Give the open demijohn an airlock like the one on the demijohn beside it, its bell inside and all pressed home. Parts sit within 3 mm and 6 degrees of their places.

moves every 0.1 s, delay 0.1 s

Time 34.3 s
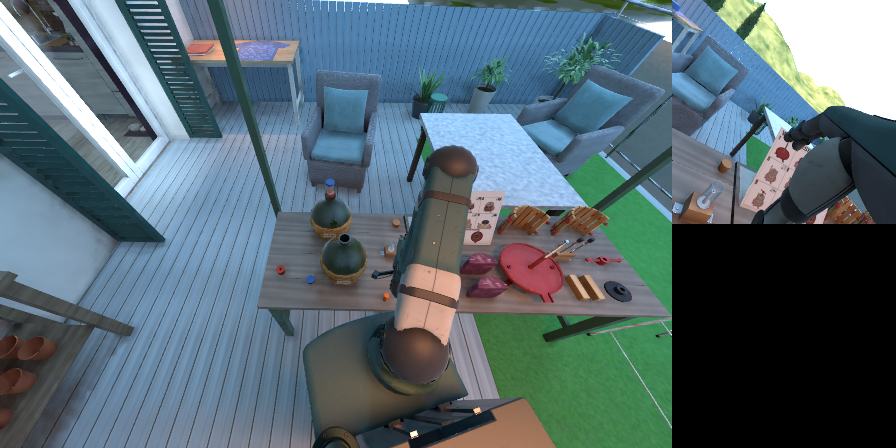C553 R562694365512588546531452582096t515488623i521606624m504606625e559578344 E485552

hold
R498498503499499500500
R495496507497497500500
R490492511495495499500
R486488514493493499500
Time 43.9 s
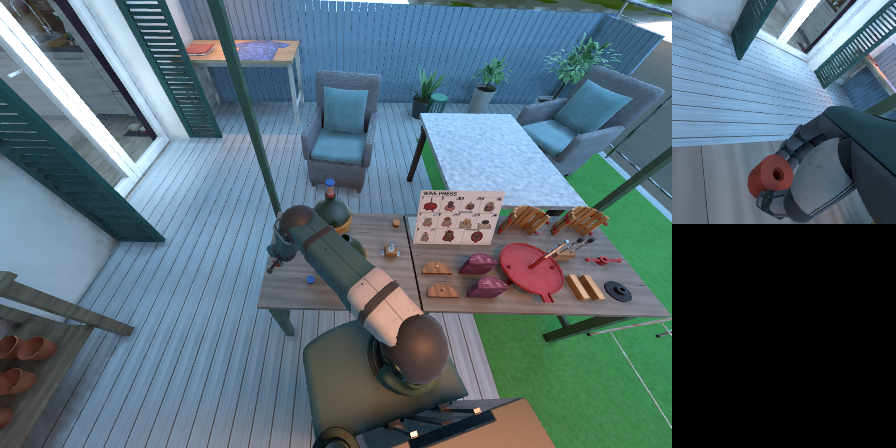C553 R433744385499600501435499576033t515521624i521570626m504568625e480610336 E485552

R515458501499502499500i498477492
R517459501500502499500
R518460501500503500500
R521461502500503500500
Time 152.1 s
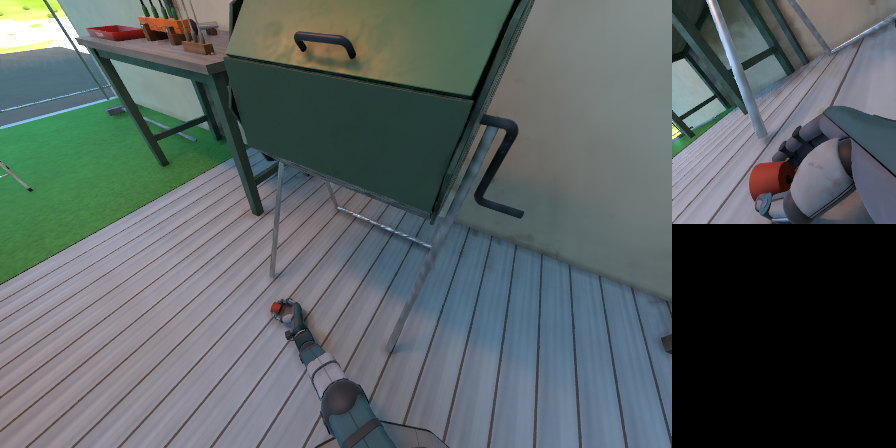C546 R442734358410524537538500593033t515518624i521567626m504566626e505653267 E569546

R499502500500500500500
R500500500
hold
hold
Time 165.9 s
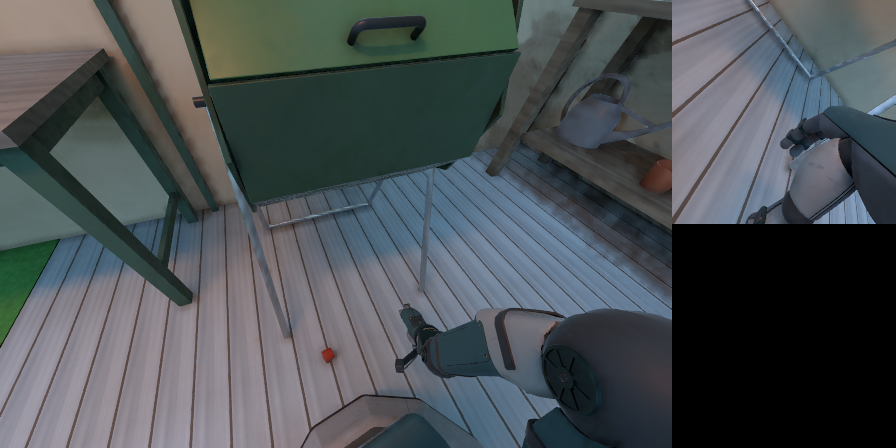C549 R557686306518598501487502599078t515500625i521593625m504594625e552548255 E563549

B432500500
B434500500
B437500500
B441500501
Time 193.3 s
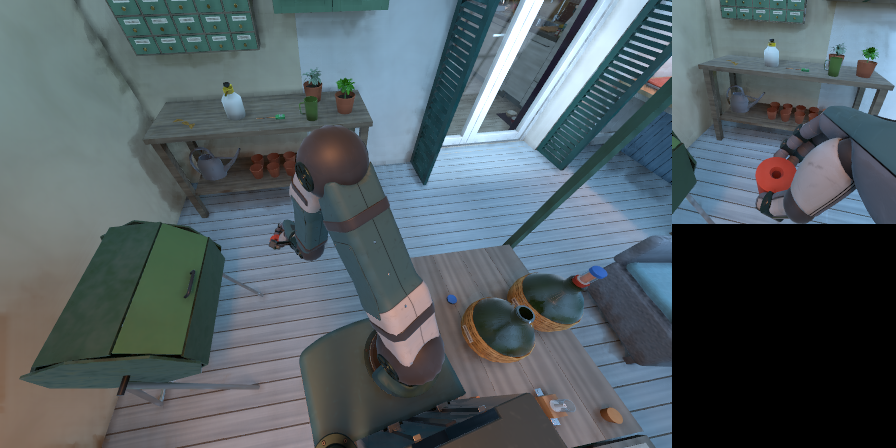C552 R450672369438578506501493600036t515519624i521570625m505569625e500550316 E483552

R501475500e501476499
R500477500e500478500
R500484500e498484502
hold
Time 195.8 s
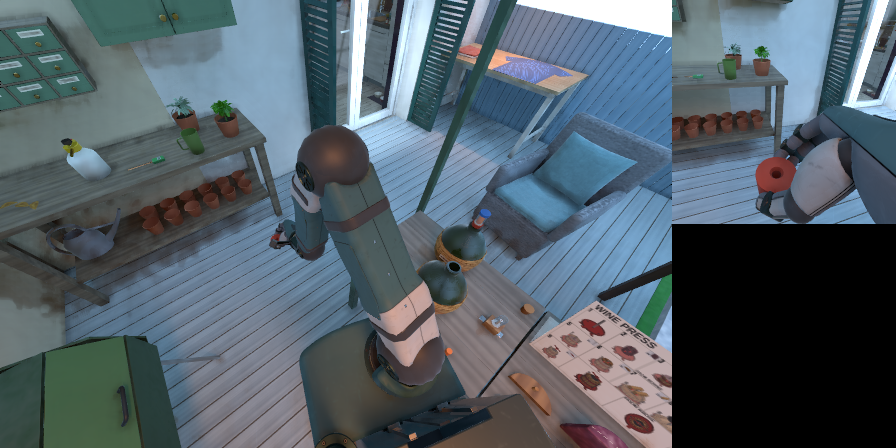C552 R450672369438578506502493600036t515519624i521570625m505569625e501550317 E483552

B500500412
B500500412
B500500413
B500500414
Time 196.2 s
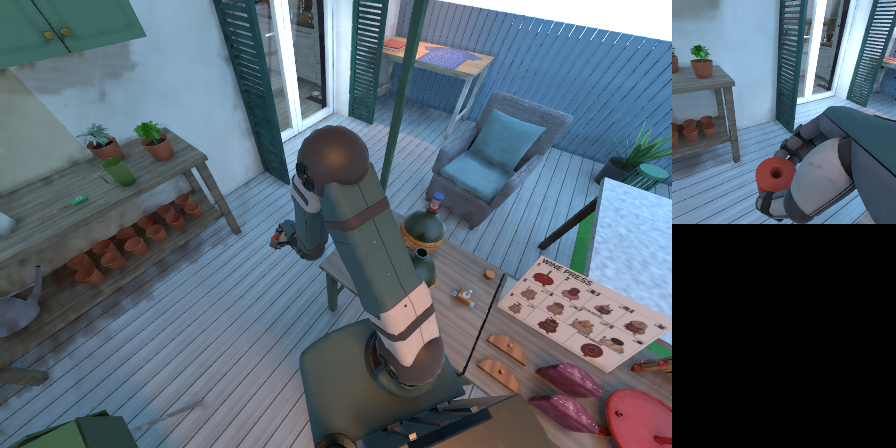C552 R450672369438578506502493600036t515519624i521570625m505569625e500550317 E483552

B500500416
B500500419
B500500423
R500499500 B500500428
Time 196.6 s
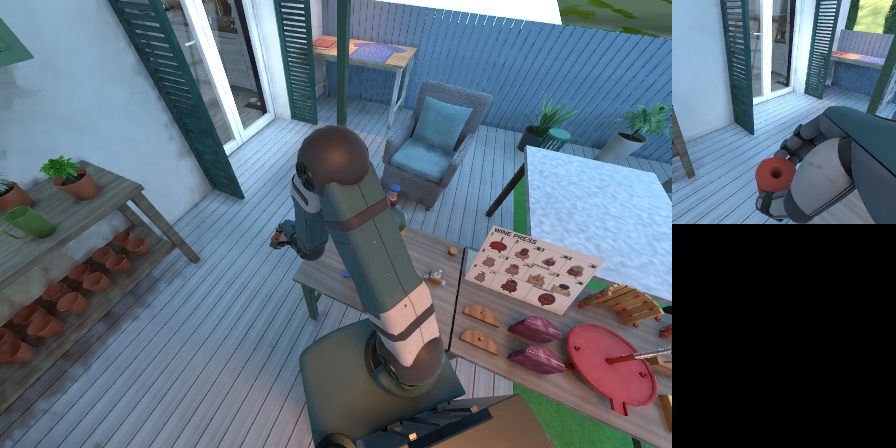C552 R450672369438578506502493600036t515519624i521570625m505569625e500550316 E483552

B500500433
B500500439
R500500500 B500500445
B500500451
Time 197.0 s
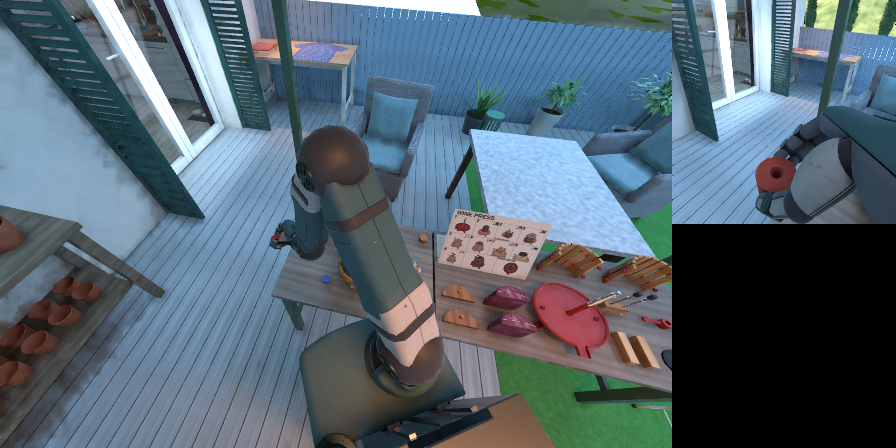C552 R450672369438578506501493600035t515519624i521570625m505569625e500550316 E483552

Rt502508499m499498500 B500500457
B500499465
R500500499 B500499473
B500499481
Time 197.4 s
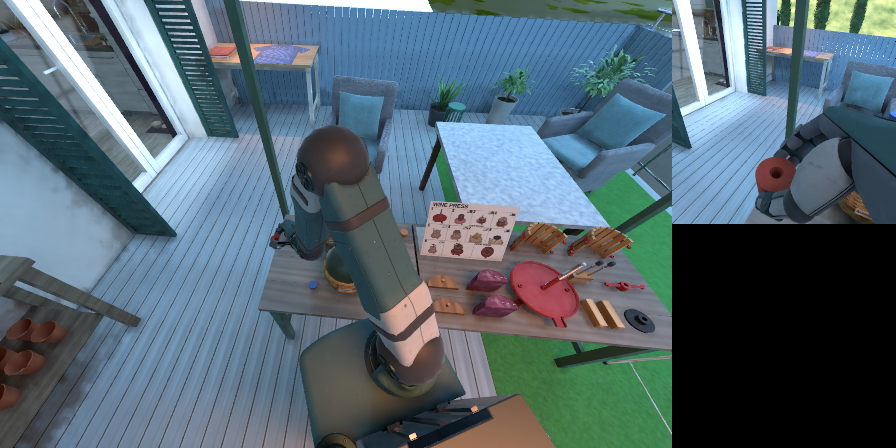C552 R450672369438578506501493600035t516519625i521570625m504569625e500550316 E483552

B500499489
R499499500
hold
Rt500508499
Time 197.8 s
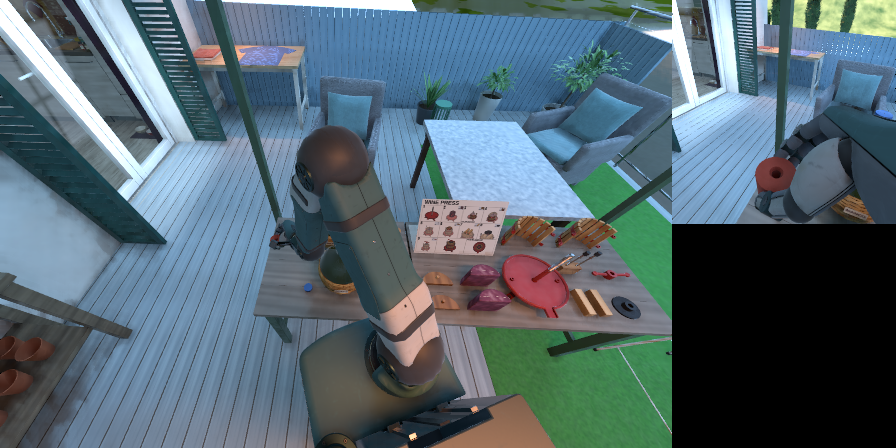C552 R450672369438578506501493600035t516519625i521570625m504569625e500550316 E483552

hold
hold
R507500501500501500500 B500500500
R514500503500503500500
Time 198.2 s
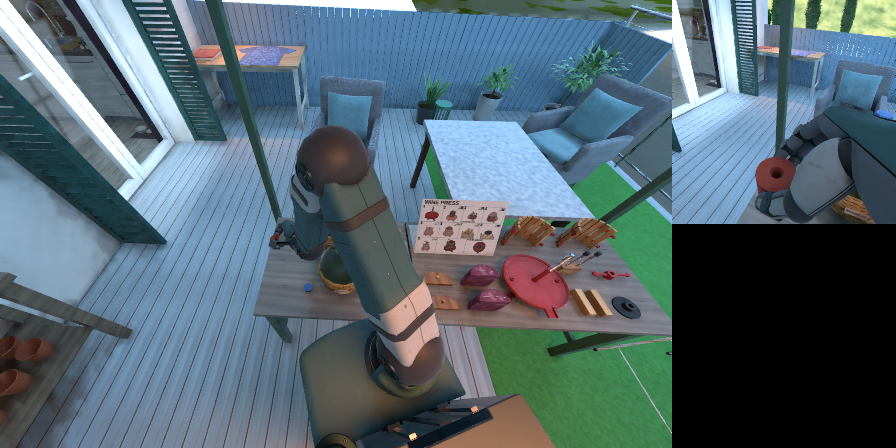C552 R450672369438578506501493600035t516519625i521570625m504569626e500550316 E483552

R523500505500505500500
R529500506499506500500
R532500507499507499500
R532501508500507499500
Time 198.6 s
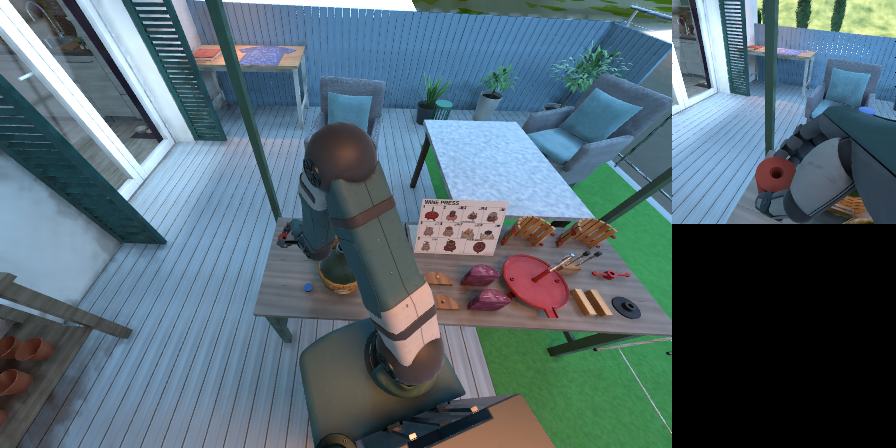C552 R458672371439578510507493600035t516519625i521570625m504569626e504549317 E483552

R532502509500507500500
R532503508500508500500
R533504508500508499500
R534505508499508499500t499507499
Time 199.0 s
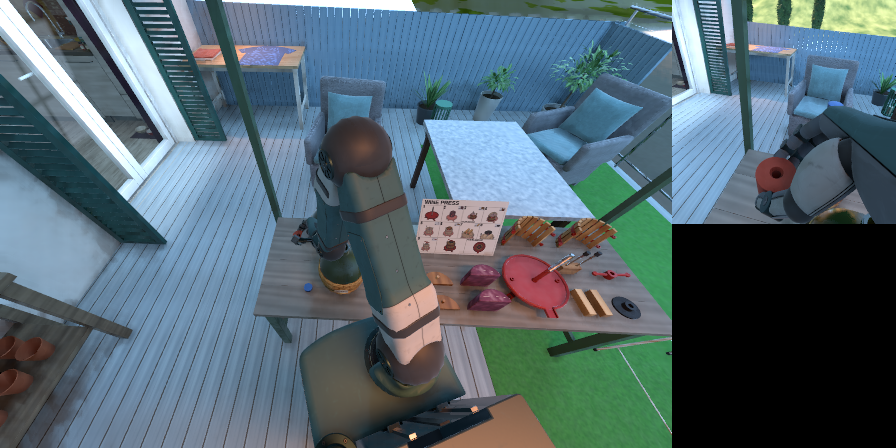C552 R471672374440578516518494598035t516519625i521570625m504569626e509549320 E483552

R534505508500508499500
R533505509500508500500
R532506509500508500500
R532507509500508500500
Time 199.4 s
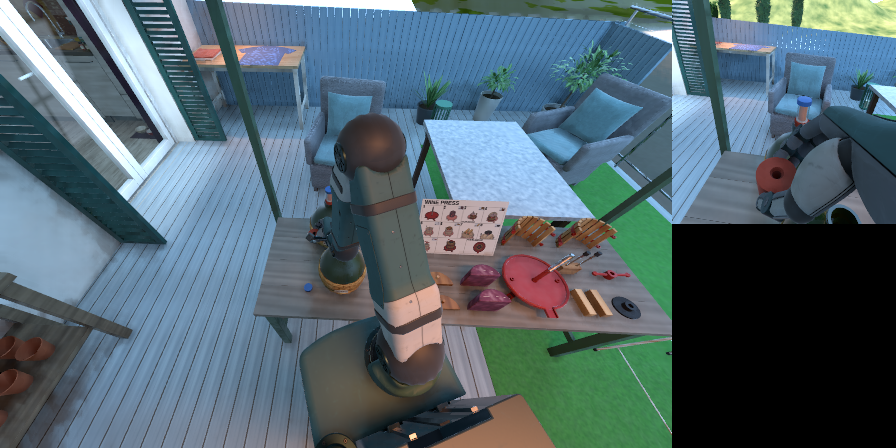C552 R483674377443579521527494596035t515519624i521570625m504569626e514550323 E483552

R532509508500508499500
R531512507500508499500
R529515505500507500500
R527518504500507500500
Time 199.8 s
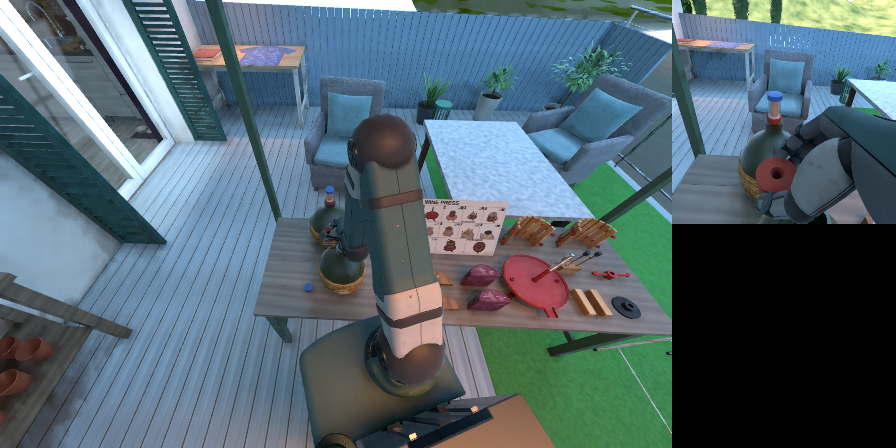C552 R495678380445579527538494592035t514519624i521570625m504569626e519553328 E483552

R523518502500506500500
R520517502500505500500
R516514501500504500500
R512510500
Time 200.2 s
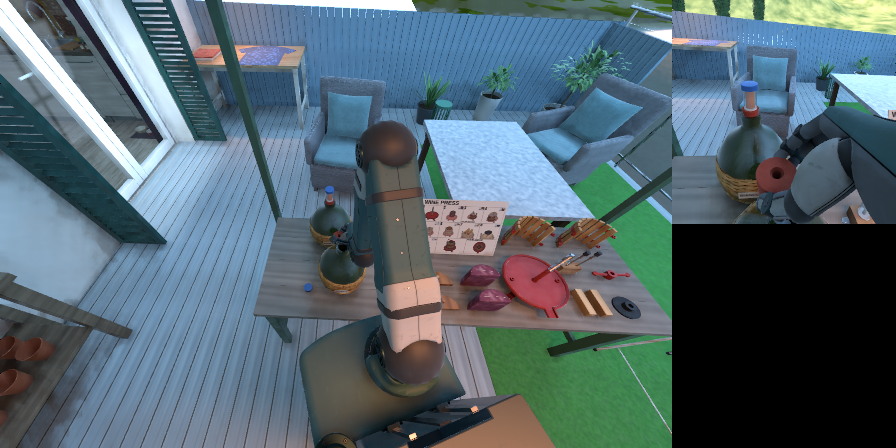C552 R506685382448579533547494588035t514519624i521570625m504569626e523559336 E483552

R506505500500501499500
hold
hold
Rt502508499i500495499m501498499
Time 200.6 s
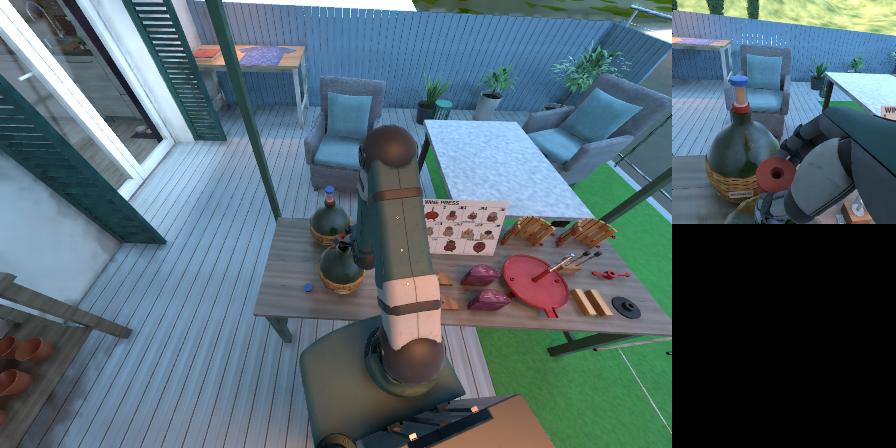C552 R509688382449579534549494587035t514519624i521570625m504569626e524562338 E483552

R501500500
R501503499499500499500
R502508498
R501512499499500499500
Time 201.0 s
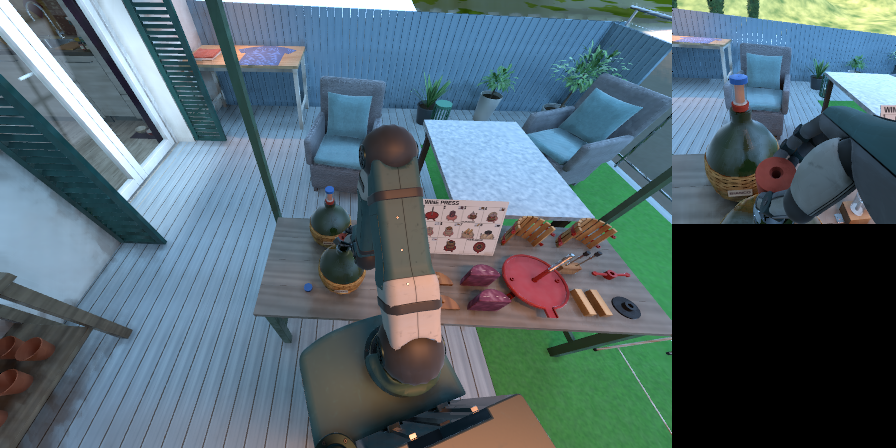C552 R509689382450580533548494587035t515519625i521570625m505569625e524562338 E483552

R500513500
R499511500
R500509499
R500506500
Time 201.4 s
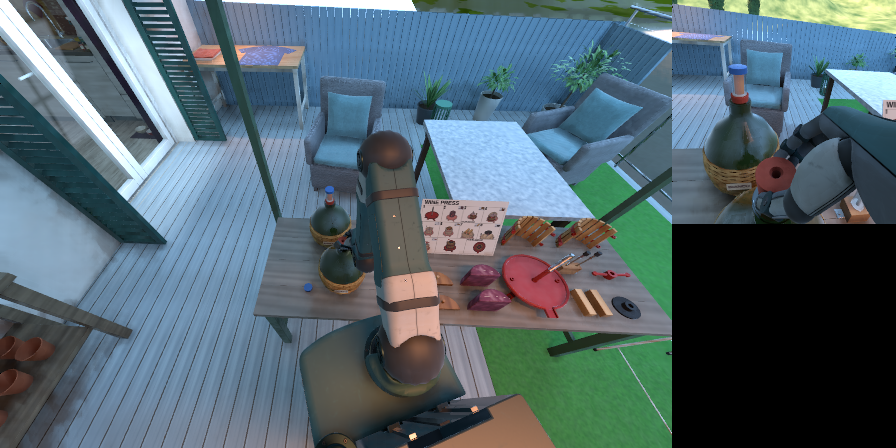C552 R509694381450580532548495587035t515519625i521570625m505569625e524567341 E483552

R500504500
hold
hold
R500500500
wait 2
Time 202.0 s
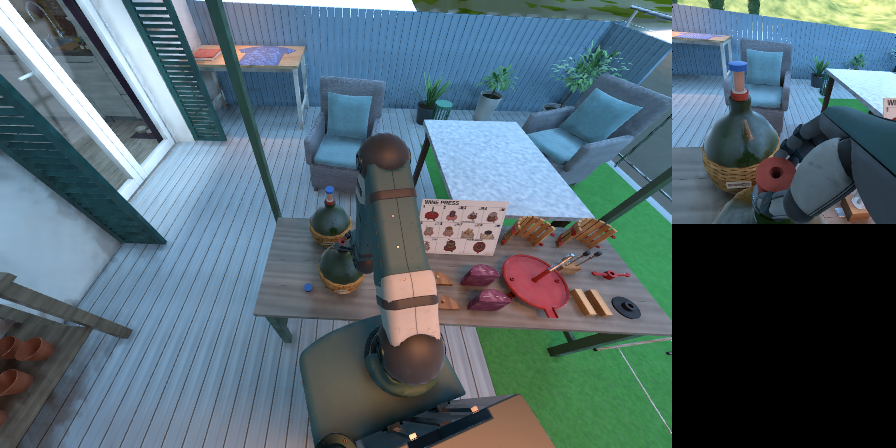C552 R509696381450580532548495587035t515519625i521570625m505569625e524569343 E483552

R501500500500500499500
R501501500
R500502500
R500503500
R500504500
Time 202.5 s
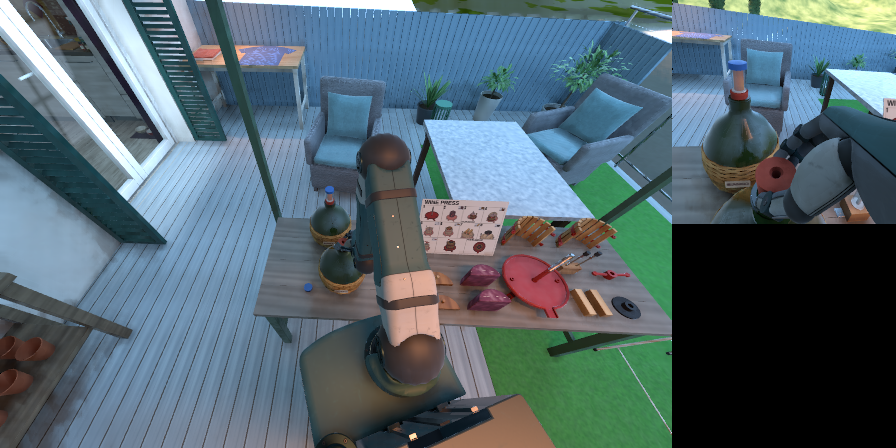C552 R510696381451581532548494588035t515519625i521570625m505569625e524569343 E483552

R500504500
R500503500
R500503500
R500503499
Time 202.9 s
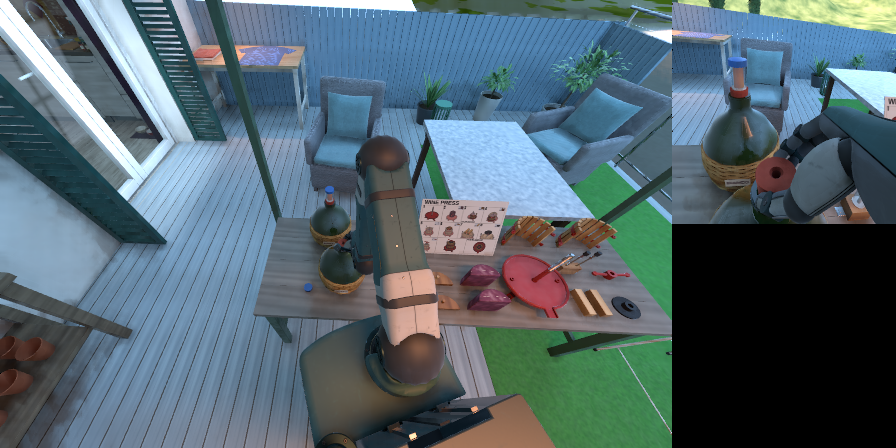C552 R510698381451581532548495588035t515519625i521570625m505569625e524571344 E483552

R500503499
R500502499
R500502500
hold
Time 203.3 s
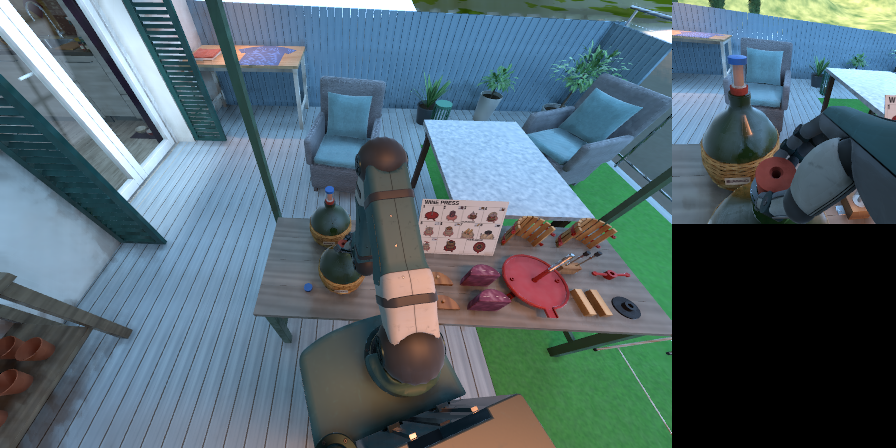C552 R510699381451581532548494588035t515519625i521570625m505569625e524572345 E483552

hold
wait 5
Rt500504500i500497500m500499500
Rt501500500i500499500m500499500
Rt500498500i500502500m500502500
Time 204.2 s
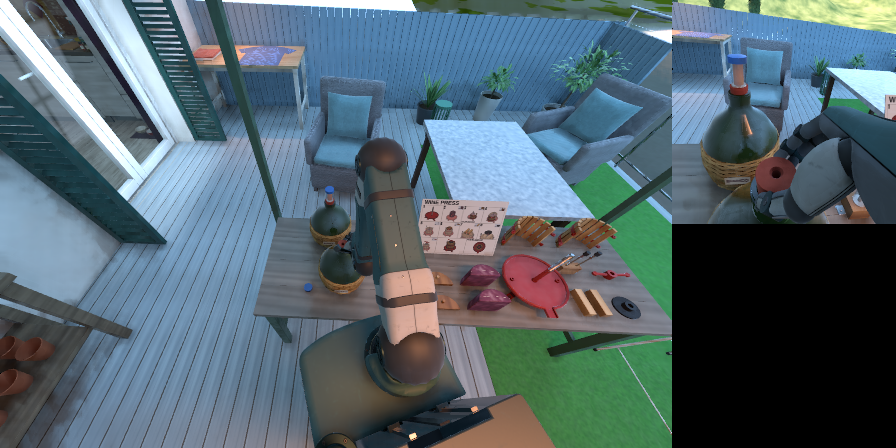C552 R510699381451581532548494588036t515519625i521570626m505569625e524572345 E483552

Rt500496500i500504500m500504500
Rt500490500i500512500m500513500
Rt500489500i500513500m500514500
Rt500495500m500510500
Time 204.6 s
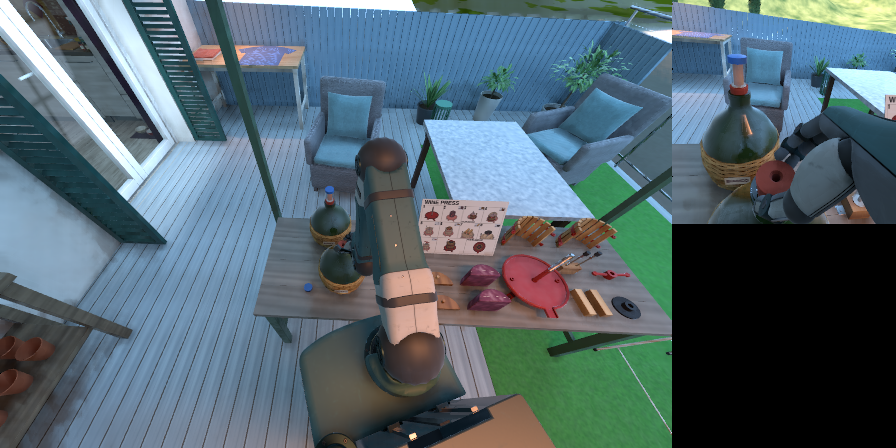C552 R510699381451581532548494588046t515514625i521576626m504575626e524572345 E483552

Ri500503500
hold
hold
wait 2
R500491500
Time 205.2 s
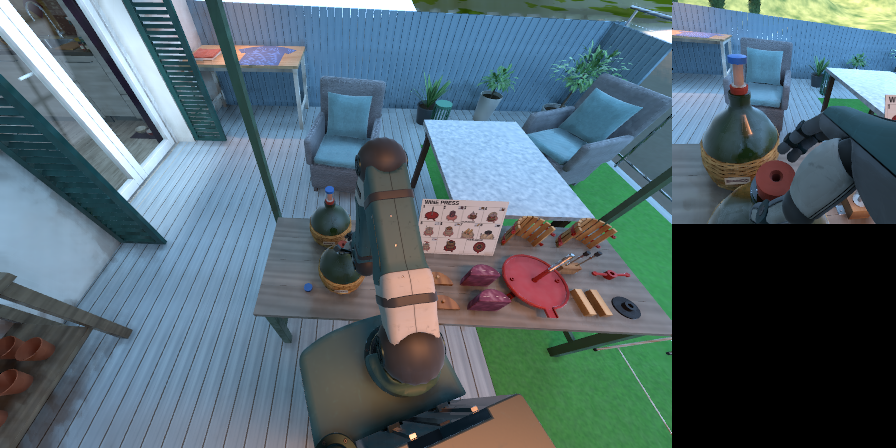C552 R510699381451581532548494588060t515509625i521584626m504584626e524572345 E483552

R500482500500499499500
R500478500499497496500
R499480500498494493500
R498486500497492490500
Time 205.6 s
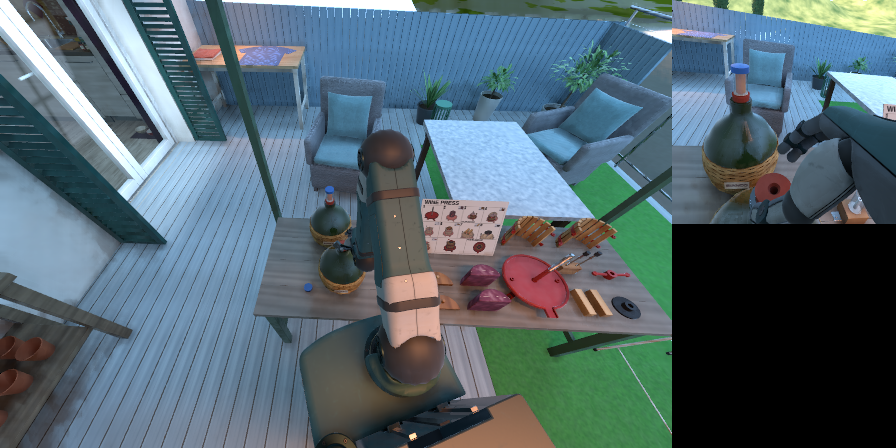C552 R510692381453583530545494589060t515509625i521584626m504585626e524566341 E483552

R498492501497490489500
R498495501497489488500
R498496501497489488500
R498497501497489489500
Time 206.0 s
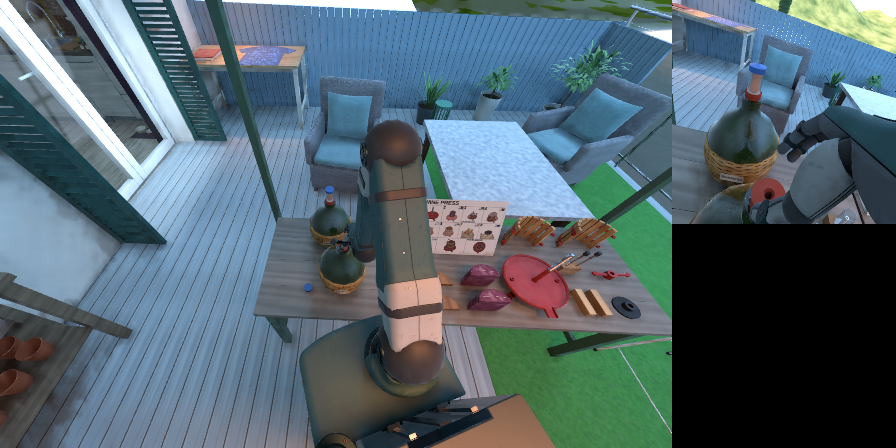C552 R510690381462590522533491594060t515509625i521584626m504585626e524558335 E483552

R498498501497489489500
R498499501497489489500
R498499501497488489500
R498499500497488489500
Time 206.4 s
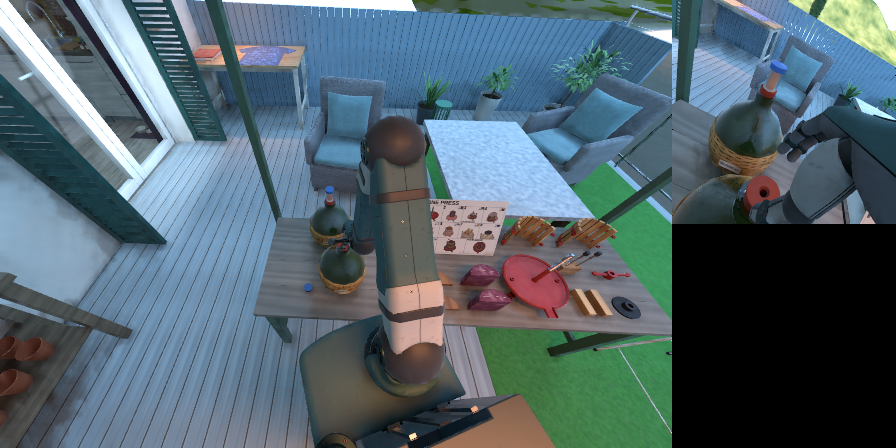C552 R509689381474596513516491598060t515509625i521584626m504585626e524555332 E483552

R498499500497488489500
R497499500497488490500
R497499500497488490500
R498499500497489491500
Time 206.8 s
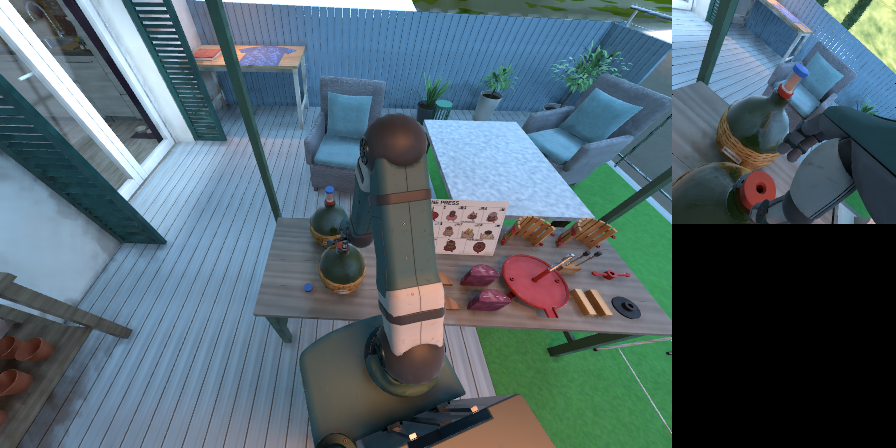C552 R509689381489599504496495600060t515509625i521584626m504585626e523553330 E483552

R499499500498490492500
R499499500499492494500
R499500500499494496500
R499500500
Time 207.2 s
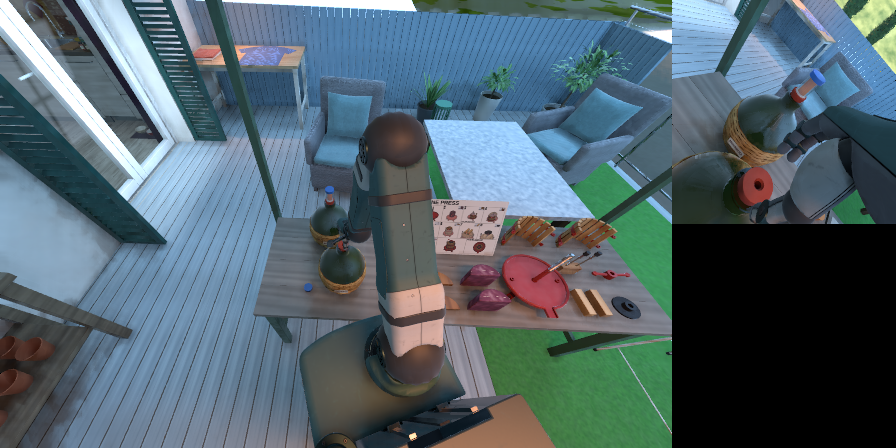C552 R509689381499600501483499599060t515509625i521584626m504585626e523552328 E483552

hold
hold
hold
R500502501t500504500i500496500m500495500
R499504501
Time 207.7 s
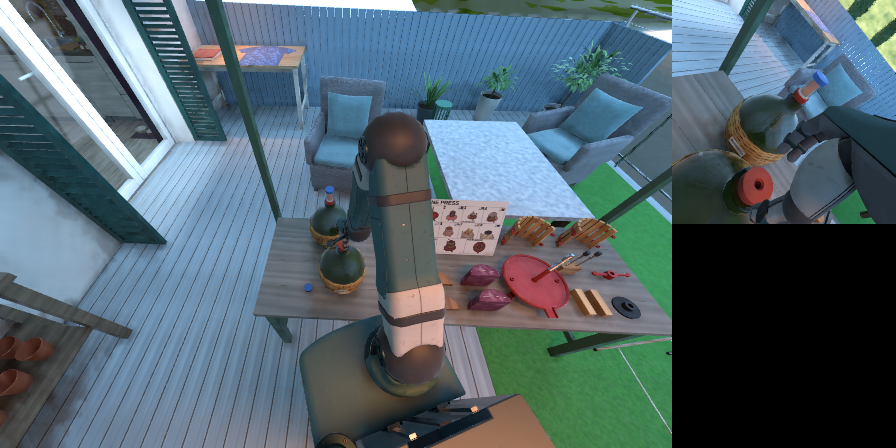C552 R509689381500600500481500598060t515509625i521584626m504584626e523552328 E483552

R499506501t500504500m500495500
R500506501t500504500i500495500m500495500
R500506500m500495500
R500506500t500504500i500494500m500495500
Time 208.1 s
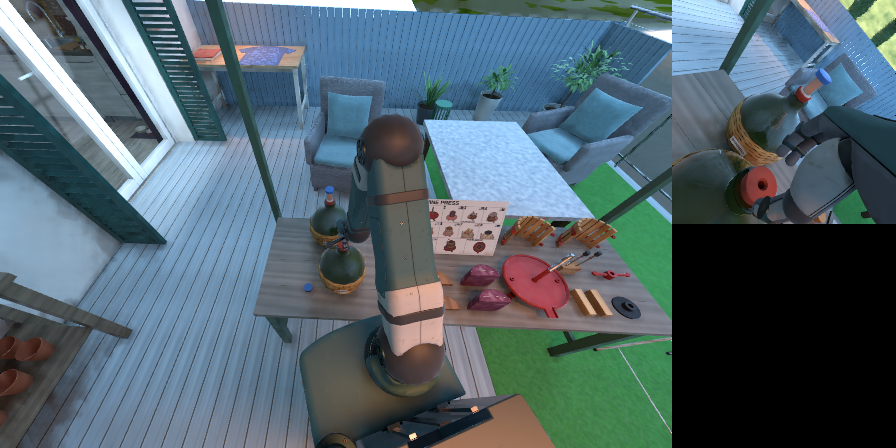C552 R509691381500600500481500598049t516514625i521578626m505577626e522553330 E483552

R500505500t500504500i500493500m500495500
R500504501t499504500i500493500m500495500
R500503500t499505500i500493500m500494500
R500503500t500505500i500493500m500494500
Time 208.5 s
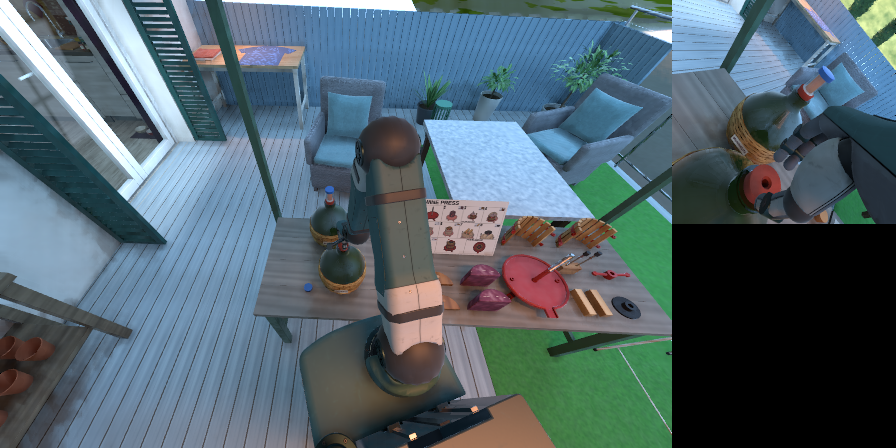C552 R508693381500600500481500598037t515518625i521570626m505571626e522555331 E483552

Rt500506500i500493500m500494500
Rt500506500i500493500m500494500
Rt500506500i500493500m500494500
Rt500506499i500493499m500494499
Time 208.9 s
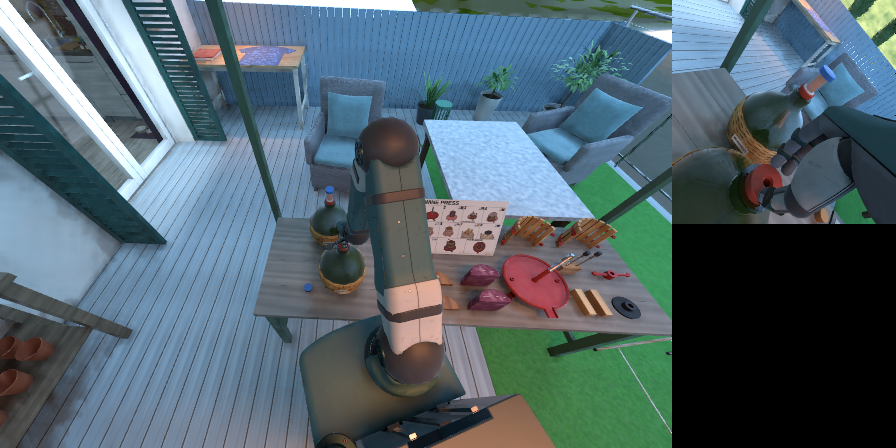C552 R508694381500600500481500598022t515525625i521562626m505563626e522556332 E483552

Rt500506499i500492499m500494499
Rt500506500i500493500m499495500
Rt500504500i500495500m499496500
Rt500504500m500496500
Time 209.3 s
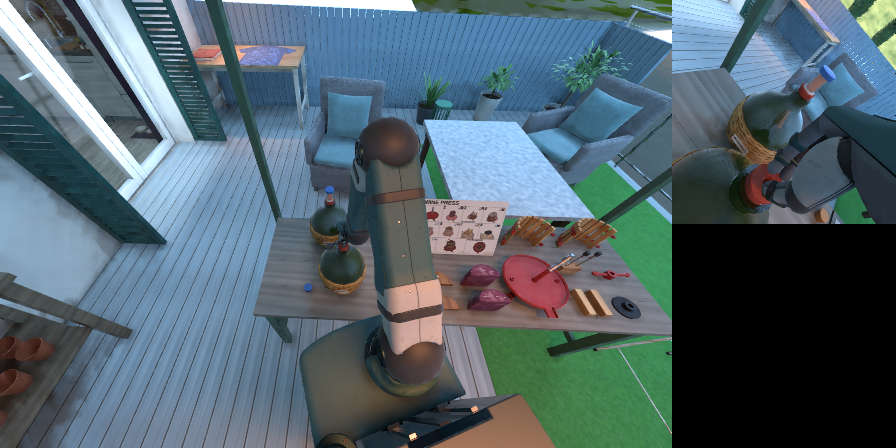C552 R508694381500600500481500598009t515531624i521554626m504557625e522556332 E483552

Rt500505500i500498499m500495500
Rt500505500
R501502499t500505500m500497500
R501503499499501500500t500505500
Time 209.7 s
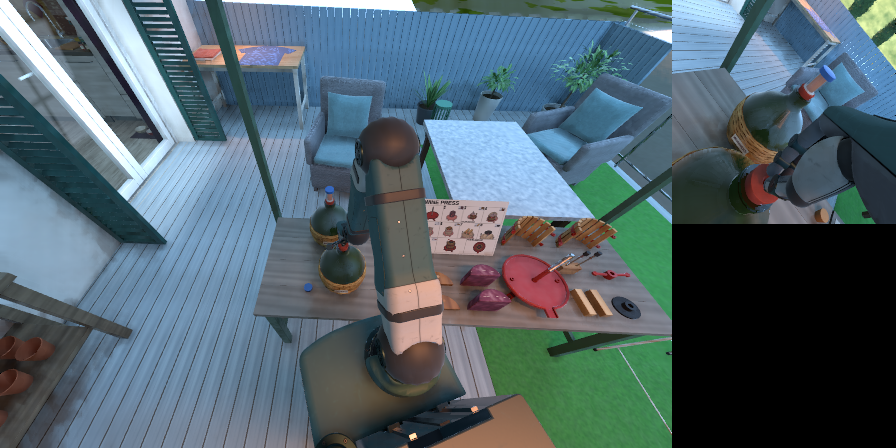C552 R508694381500600500481500598000t515537625i521550625m504552625e522556332 E483552

R501504499t500505500
R501504499t501509497i499494498m500497499
R500504499t502522491i498485494m501493497
R500504500t504533482i498476488m501489494
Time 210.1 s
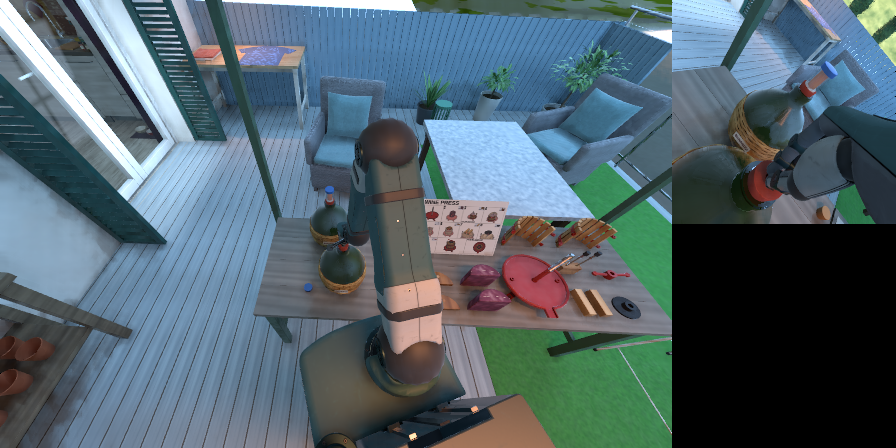C552 R509695381500600499481501598000t515542624i521551625m504549625e522557333 E483552

R500503500t506537478i499473485m501488493
R500503500
R500502500
R500503500t506533479
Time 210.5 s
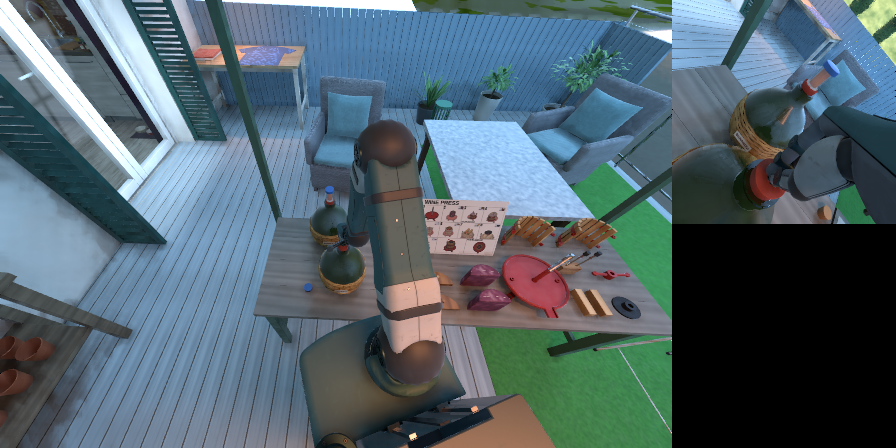C552 R509697381500600499481501598000t514545623i521550625m504547624e522558334 E483552

R500500500t504524488i498481491m501494496
hold
Ri498481490
Rt504525487i498480490
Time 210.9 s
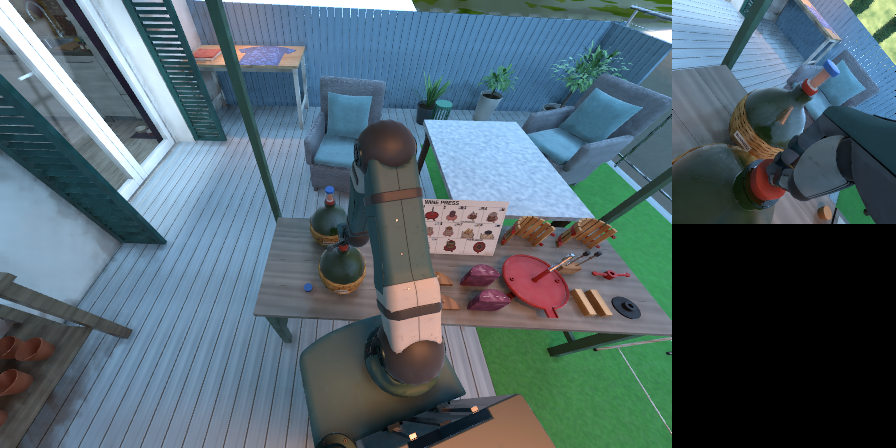C552 R509697381500600499481501598000t515545623i521551626m505548624e522558334 E483552

Rt505528484i498478488m500492495
Rt505532481i497476486m500490494
Rt506535479i497474485m499489493
R499501500
R499503500t507532480m502491494
